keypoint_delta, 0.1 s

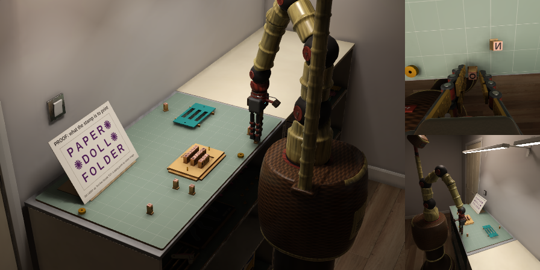R 231 1264 2140, 0 100 -1, 51 1 86, 26. Base. Camera 2228, 0 51 86, 100 0 0

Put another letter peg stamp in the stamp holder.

R501503499499501502499500502 B500500500
